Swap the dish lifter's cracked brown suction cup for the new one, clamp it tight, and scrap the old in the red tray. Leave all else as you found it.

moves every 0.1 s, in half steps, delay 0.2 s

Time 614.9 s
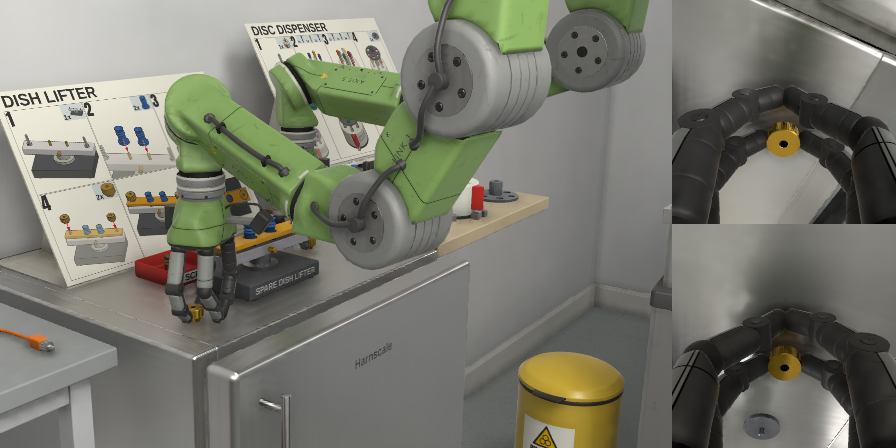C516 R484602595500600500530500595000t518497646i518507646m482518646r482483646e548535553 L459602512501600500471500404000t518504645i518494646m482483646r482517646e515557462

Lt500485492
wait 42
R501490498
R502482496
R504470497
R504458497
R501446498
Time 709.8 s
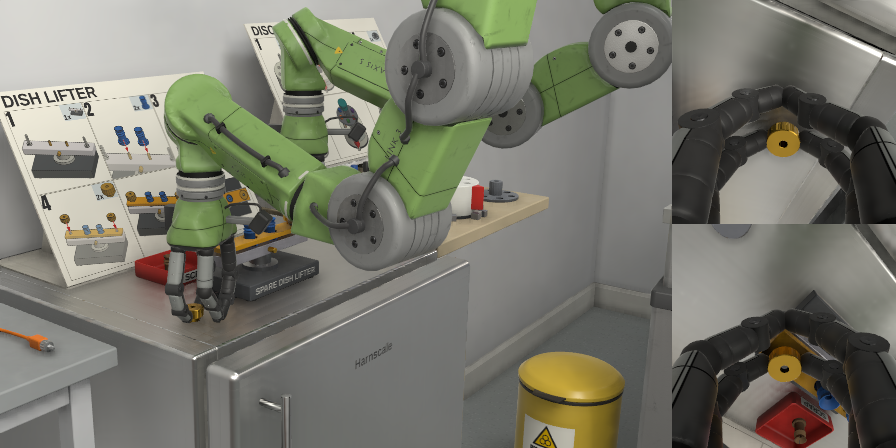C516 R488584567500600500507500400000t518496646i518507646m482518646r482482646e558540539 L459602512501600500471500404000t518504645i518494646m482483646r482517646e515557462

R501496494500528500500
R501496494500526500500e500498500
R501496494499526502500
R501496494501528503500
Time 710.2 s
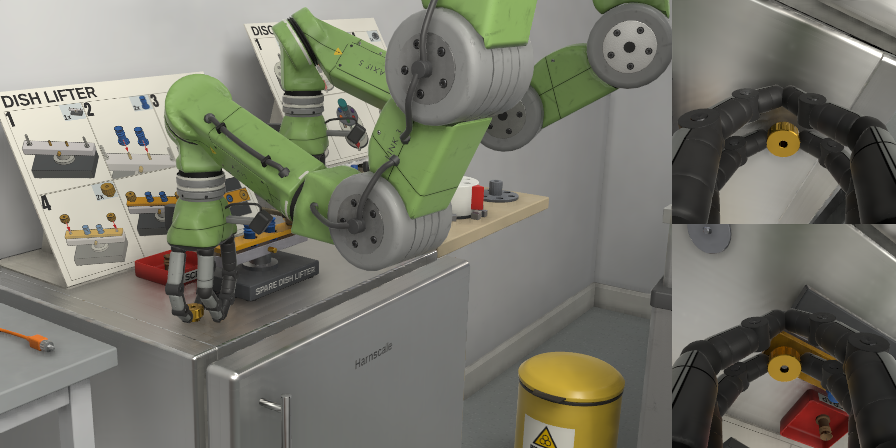C516 R488584566501600500486500401000t518496646i518507646m482518646r482482646e558541539 L459602512501600500471500404000t518504645i518494646m482483646r482517646e515557462

R500496496502528501500
R501496494500528500500
R501496494500528500500
R498496495500528500500
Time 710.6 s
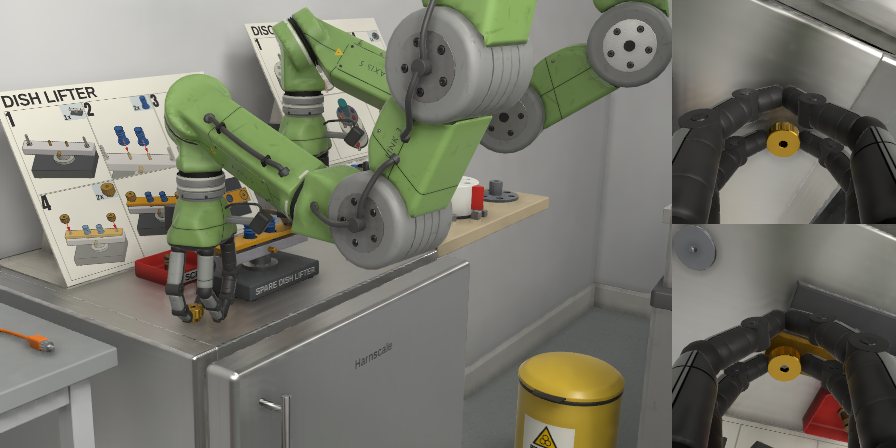C516 R488584565500600500466500406000t518496646i518507646m482518646r482482646e558542539 L459602512501600500471500404000t518504645i518494646m482483646r482517646e515557462

R498496495500524500500
hold
hold
hold
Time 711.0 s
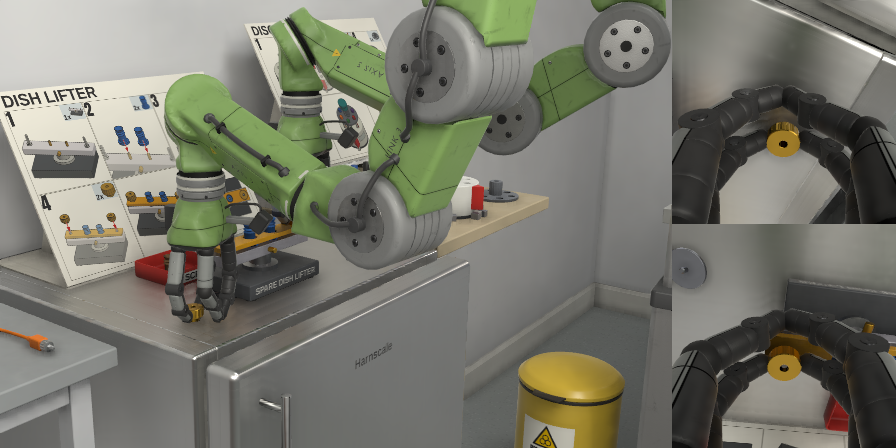C516 R487584564501600500451501413000t518496646i518507646m482518646r482482646e557542539 L459602512501600500471500404000t518504645i518494646m482483646r482517646e515557462

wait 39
L503488499
L502478501
L502466501
L502454501
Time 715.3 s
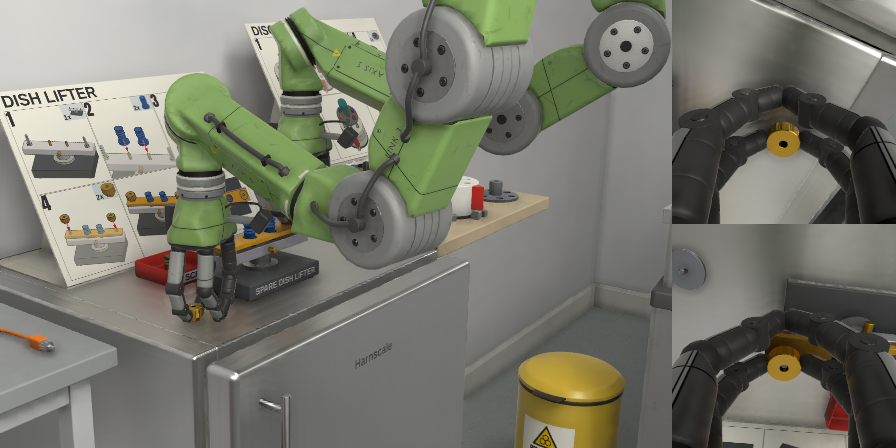C516 R487584564501600500452500412000t518496646i518507646m482518646r482482646e557542539 L459600513500600500470501404000t518504645i518494646m482483646r482517646e514556462

L500444500
L501438498
L502438496
L505440498
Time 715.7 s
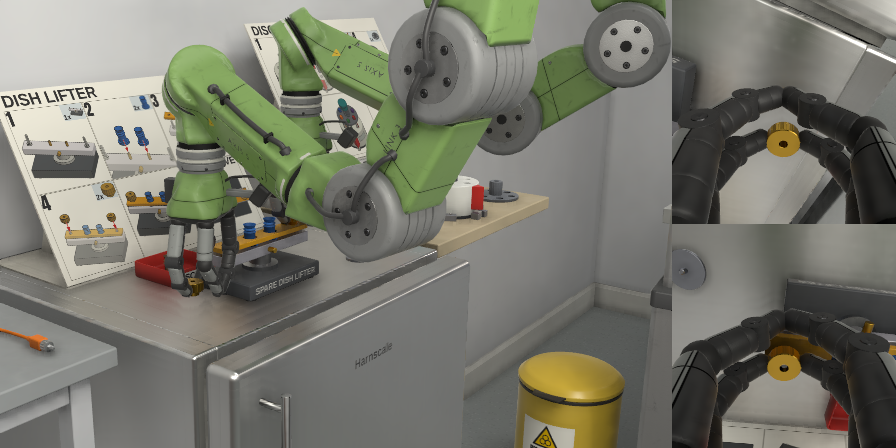C516 R487584564501600500452500412000t518496646i518507646m482518646r482482646e557542539 L459590513500600501470501404000t518504645i518494646m482483646r482517646e512553464

L509450512
L512462536499500502500
L515472553
L517478561
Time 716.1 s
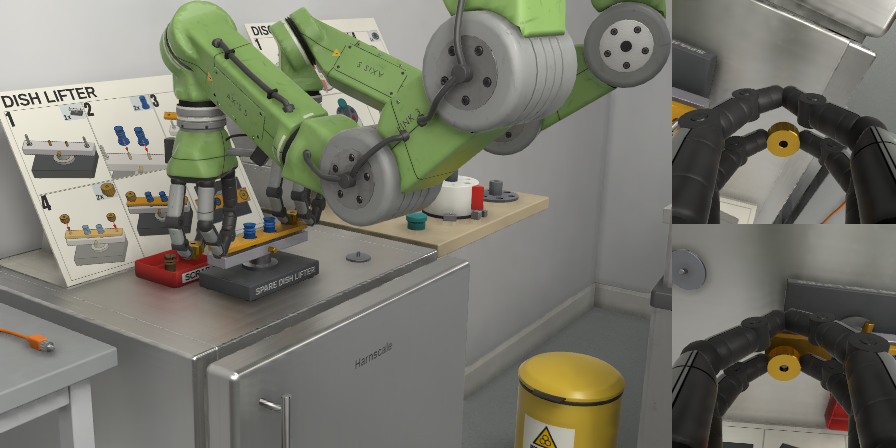C516 R487584564501600500452501412000t518496646i518507646m482518646r482482646e557542539 L460579515500600500471500404000t518504645i518494646m482483646r482517646e512544466

L521482563
L522486560
L519496549
L511508538
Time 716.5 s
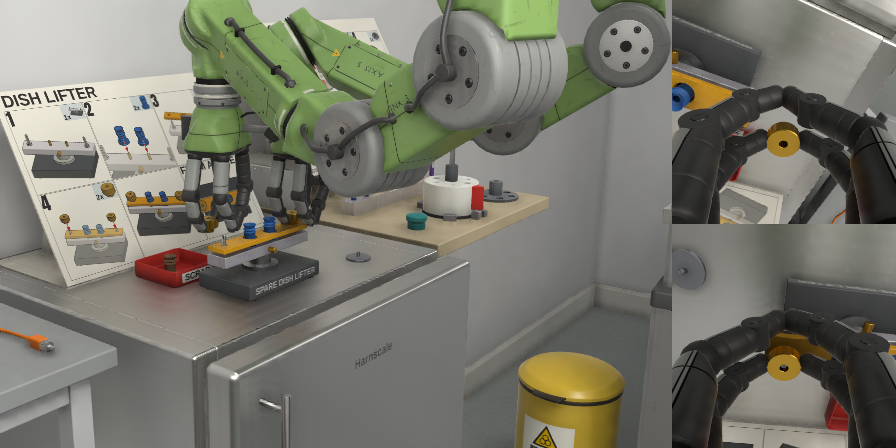C516 R487584564501600500452500412000t518496646i518507646m482518646r482482646e557542539 L464575529500600499471499404000t518504645i518494646m482483646r482517646e510540474

L507514522
L505514507
L504510500
hold
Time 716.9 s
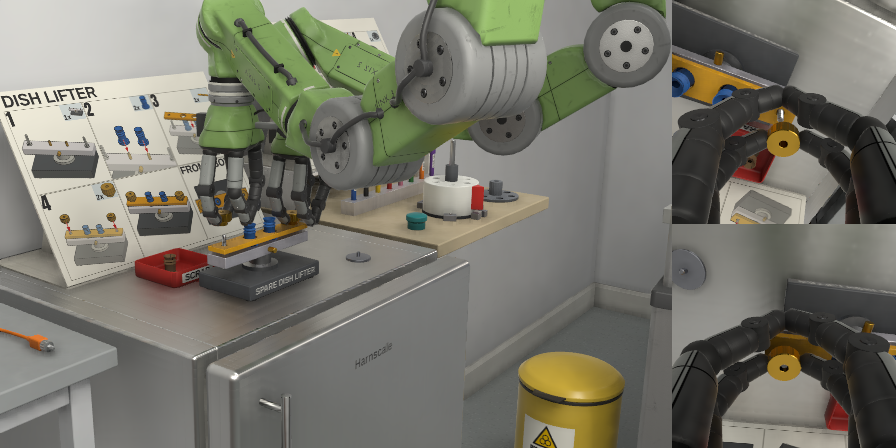C516 R487584564501600500452500412000t518496646i518507646m482518646r482482646e557542538 L466577536500600499471499404000t518504645i518494646m482483646r482517646e509542478

L502498496
hold
hold
hold
hold
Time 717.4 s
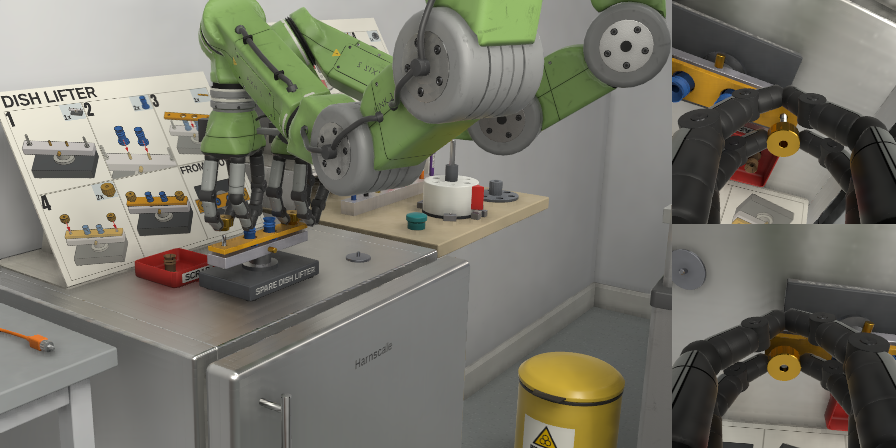C516 R487584564501600500452500412000t518496646i518507646m482518646r482482646e557542539 L466578536500600500471500404000t518504645i518494646m482483646r482517646e510542478

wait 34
L501500498
L502502496
L502504496e499496497
L502504496
L501502498
L501502498
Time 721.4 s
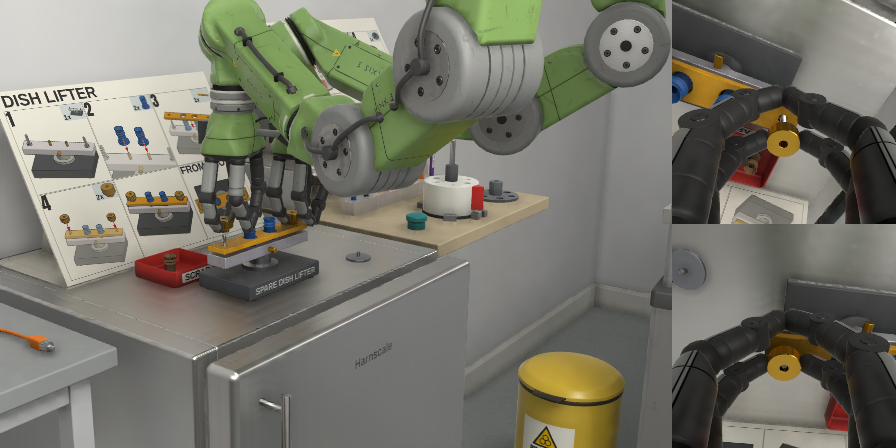C516 R487584564501600500452500412000t518496646i518507646m482518646r482482646e557542538 L466579536500600500471500404000t518504645i518494646m482483646r482517646e510542477

L501502498
hold
L503500499
L504502497
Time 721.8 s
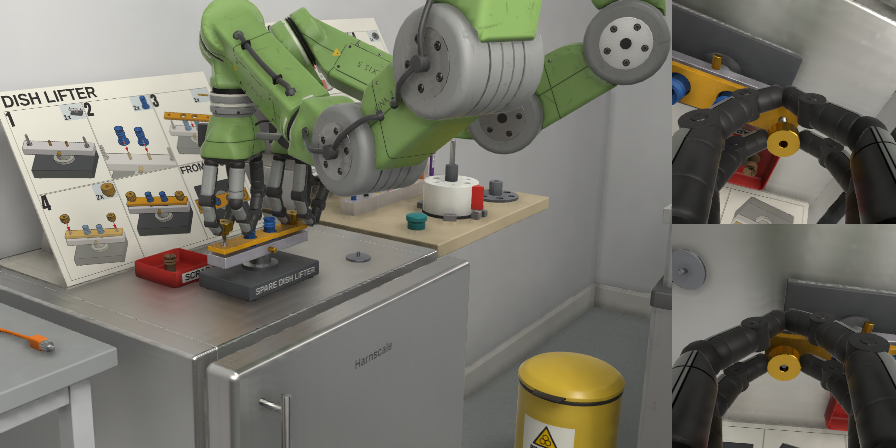C516 R487584564501600500452500412000t518496646i518507646m482518646r482482646e557542538 L466580536500600500470500404000t518504645i518494646m482483646r482517646e510542477

L502502496
L501502498
L501502498
hold
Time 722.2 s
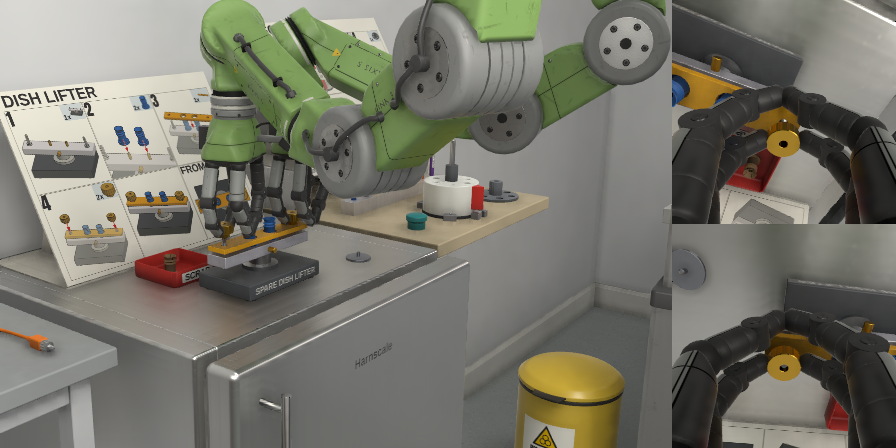C516 R487584564501600500452500412000t518496646i518507646m482518646r482482646e557542538 L466581536500600500471500404000t518504645i518494646m482483646r482517646e510543477

L501500498
L501502498
hold
L502500496
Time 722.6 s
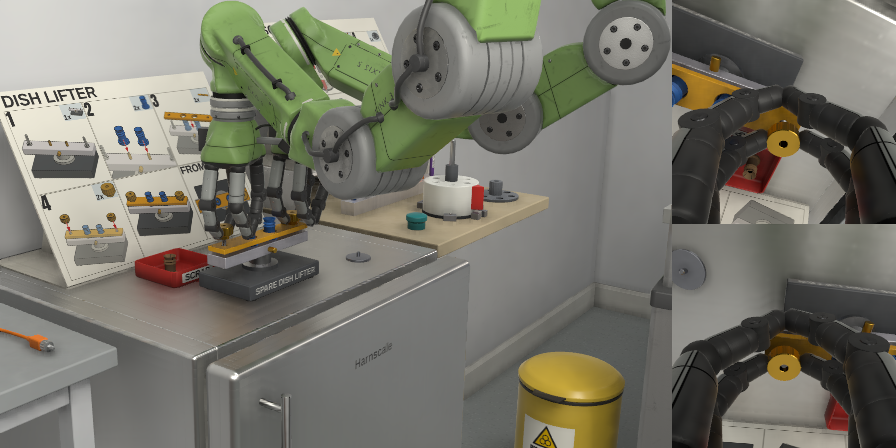C516 R487584564501600500452500412000t518496646i518507646m482518646r482482646e557542538 L466581536500600500470500404000t518504645i518494646m482483646r482517646e510543477

L502500496
L501502498
L501502498
L503502499
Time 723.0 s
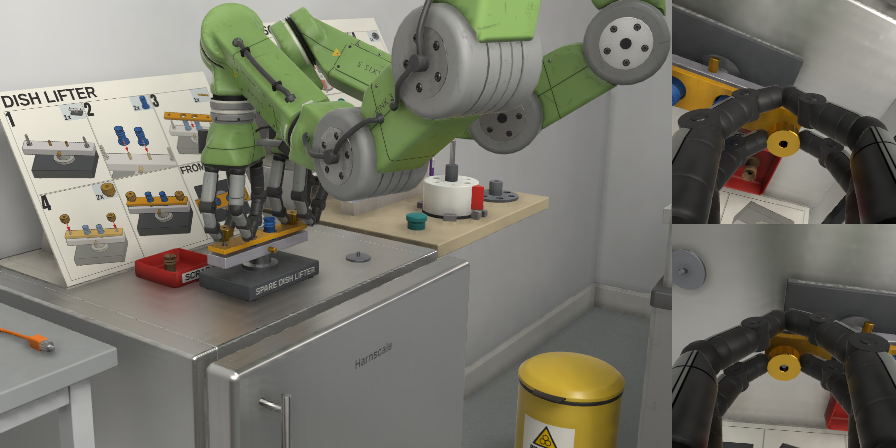C516 R487584564501600500452500412000t518496646i518507646m482518646r482482646e557542538 L466582536500600500471500404000t518504645i518494646m482483646r482517646e510544477

hold
L501500498
hold
hold
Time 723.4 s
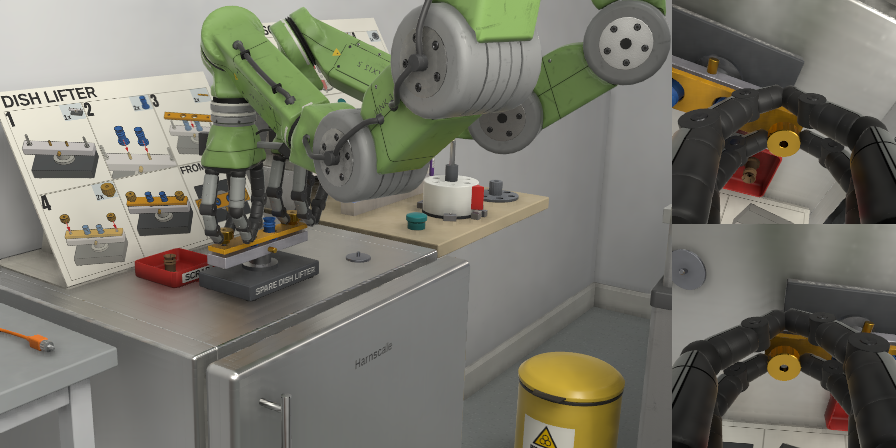C516 R487584564501600500452500412000t518496646i518507646m482518646r482482646e557542538 L466583536500600500471500404000t518504645i518494646m482483646r482517646e510544477

R501498498
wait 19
L502498496500516500500
L501500494500534500500
L498500492500548500500
L496500491500558500500
